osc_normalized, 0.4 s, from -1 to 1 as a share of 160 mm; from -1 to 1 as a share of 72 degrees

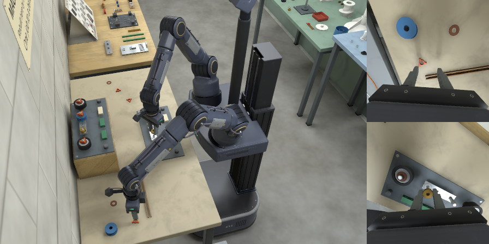R 389 38 72, 0 0 -100, 56 -83 0, 24. L 542 431 55, -1 -1 -100, -26 -96 1, 48. Camera 551 1184 1304, -18 -68 -71, -97 26 0

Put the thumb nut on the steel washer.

[0.003, 0.007, -0.005, -0.003, 0.004, 0.004, 1.00, 0.043, 0.074, -0.071, 0.004, -0.004, -0.009, 0.13]
